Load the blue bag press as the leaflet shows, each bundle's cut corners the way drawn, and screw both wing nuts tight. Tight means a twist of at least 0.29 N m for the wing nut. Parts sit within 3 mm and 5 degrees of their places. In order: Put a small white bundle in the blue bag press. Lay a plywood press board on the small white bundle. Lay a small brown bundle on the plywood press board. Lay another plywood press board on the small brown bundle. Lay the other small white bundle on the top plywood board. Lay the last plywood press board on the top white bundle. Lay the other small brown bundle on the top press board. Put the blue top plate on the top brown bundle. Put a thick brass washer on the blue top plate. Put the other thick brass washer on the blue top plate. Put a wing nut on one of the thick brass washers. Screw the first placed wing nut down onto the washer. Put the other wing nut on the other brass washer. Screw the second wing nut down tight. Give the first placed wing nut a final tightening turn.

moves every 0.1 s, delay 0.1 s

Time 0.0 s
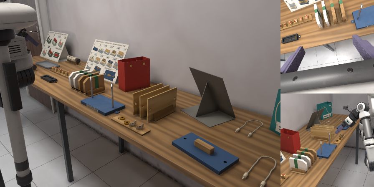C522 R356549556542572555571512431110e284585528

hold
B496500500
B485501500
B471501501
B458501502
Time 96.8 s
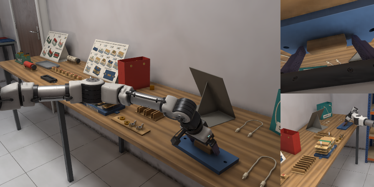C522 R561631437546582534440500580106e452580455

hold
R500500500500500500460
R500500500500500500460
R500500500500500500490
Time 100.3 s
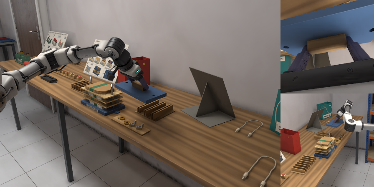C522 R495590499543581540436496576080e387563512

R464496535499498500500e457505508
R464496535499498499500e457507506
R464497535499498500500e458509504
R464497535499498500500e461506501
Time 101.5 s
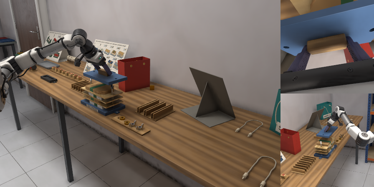C522 R449587543540583539430500571080e340572511

R487498512500499500500e490501497
R494498506e497499499
Re500502500
hold
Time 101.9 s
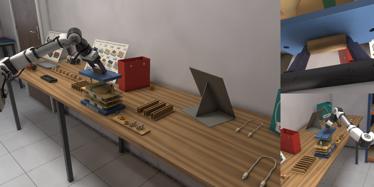C522 R444587547539583539429501571080e338573511

hold
R500501500
R501504501
R501508503
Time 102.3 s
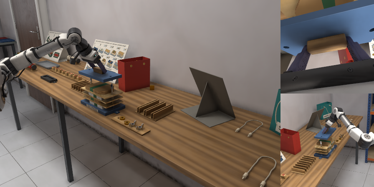C522 R444587547539583539429500571080e338574511

R501510504501500500500
R501509504
R501506503
R500502501
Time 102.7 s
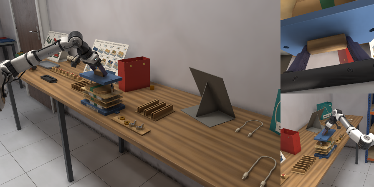C522 R445592549539583540429500571080e338576511

hold
hold
hold
R500500500
R500502500
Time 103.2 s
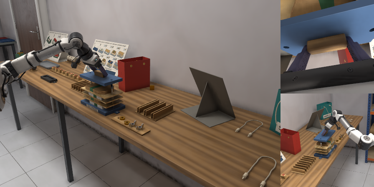C522 R445592549539583540429500571080e338577511

R500504500
R499504499e497500499
R499504499e497499499
R500504500
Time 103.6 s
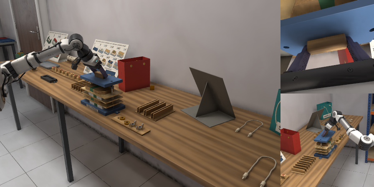C522 R445594549539583540429500571080e337577510

R500504500
R500504500
R499504500
R500504500
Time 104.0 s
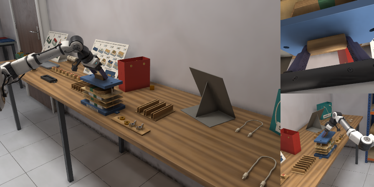C522 R445597549539583540429500571080e337579510

R500504500
R500504499
R499504499
R500504500
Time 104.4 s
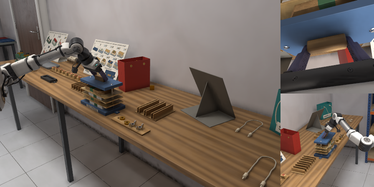C522 R445599549539583540429500571080e337580510

R500504500
R500504500
R500504499
R500504499
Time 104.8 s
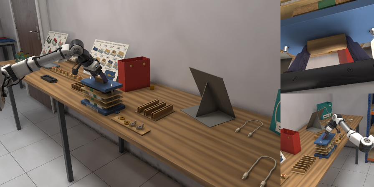C522 R445601549539583540429500571080e337581510

R499504500
R499504500
R500504500
R500504500
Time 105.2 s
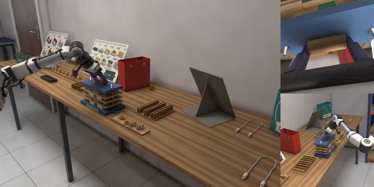C522 R445603549539583540429500571080e337583510

R500503500
R500499500
hold
hold
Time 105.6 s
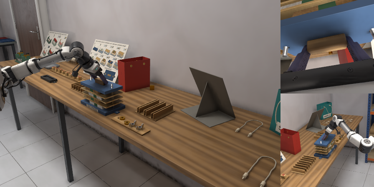C522 R445603549539583540429500571080e337583510

hold
hold
hold
R500500500500500500516
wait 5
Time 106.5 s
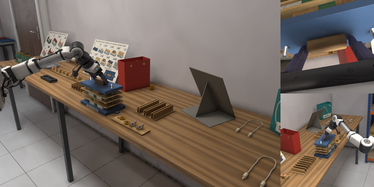C522 R445603549539583540429500571096e337583510

R499500500
R499496499
R498491498
R497483496
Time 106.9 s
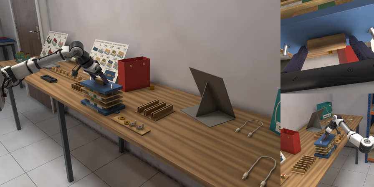C522 R444601549539583540429500571096e336582510

R496476494499498500460
R499474490498493500460
R504476485496487500460e512478505
R511481482493481500500e523476507
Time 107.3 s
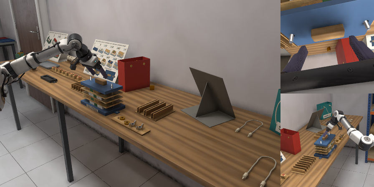C522 R444591545536584541422502563087e339575511

R516486479491476500460e532477508
R519494476489473500464e539483508
R521501474488472500500e540486506
R523509473487473500500e536481503
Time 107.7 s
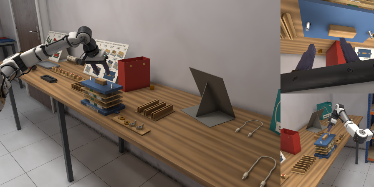C522 R452588535521590539405510528052e354567514

R524516472486473500500e533477500
R525518471486473499500e533480499
R526520470485473499500e534493499
R525522471485474499500
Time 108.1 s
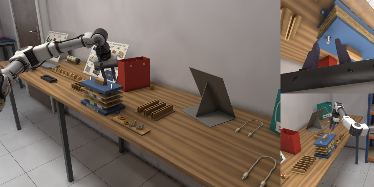C522 R464596521508597523403512481036e369560514

R523525471486474500500
R520532472487474500500
R518539473489475501500
R514543476491478501500e516524499
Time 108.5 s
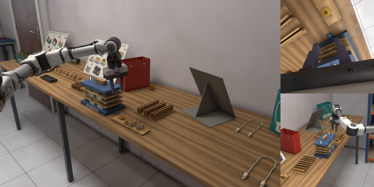C522 R471609511502600509414507449036e381569514

R510541479492481501500e510521499
R506531484494486501500e507518499
R504520490497491501500
R502510495499495500500
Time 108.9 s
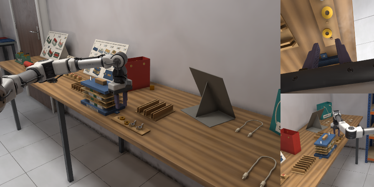C522 R475623504500600501428500431036e385576514

hold
hold
hold
R501505501499500500500
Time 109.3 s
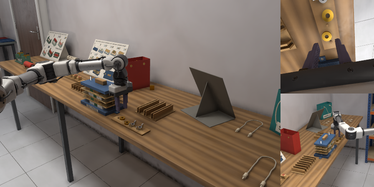C522 R475623503500600501429501430036e385577514

R501511502
R501517502499500500500
R500520501
R500520501
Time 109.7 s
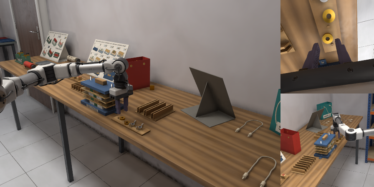C522 R475630504500600499429499430036e385581513

R500517500
R500513499
R500509499e498500500
R500505500e499499500
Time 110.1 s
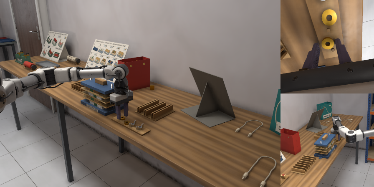C522 R475636504500600499429500430036e385583513

hold
hold
R500499500500500500464
hold
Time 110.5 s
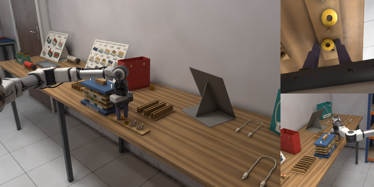C522 R475636504500600499429500430036e385583513

hold
hold
hold
hold
